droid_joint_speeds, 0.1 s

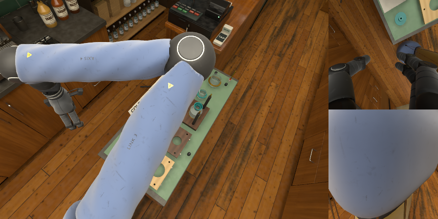R joints 133 57 -124 129 -79 18 -18, 583 -350 1200, 1 0 -100, -100 8 -1, 69, tips 0 -47 177, 15 45 178, -15 45 178. Torso joints 809. Base. Camera 121 -482 1910, 38 -29 -88, -49 -87 8

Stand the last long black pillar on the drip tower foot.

[0.00, 0.00, 0.00, 0.00, 0.00, 0.00, 0.00, 0.54, 0.000, 0.000, 0.000, 0.000, 0.000, 0.000, 0.000, 0.000, 0.000, 0.000, 0.252, 0.129, -0.13]
